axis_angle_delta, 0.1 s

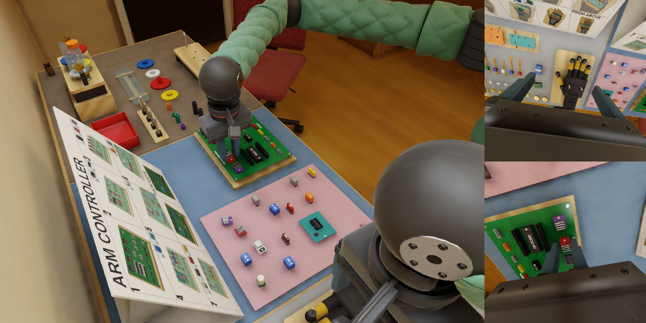R 750 -365 40, 0 0 -100, 100 5 0, 22. L 806 147 233, 0 0 -100, 0 -100 0, 110. Camera 975 213 628, -29 -65 -71, -89 46 -6

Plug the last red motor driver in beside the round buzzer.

right position: 0.3 0.7 1.5
left position: 0.0 0.0 0.0; rotation: -0.78 -0.63 -0.03 0.1
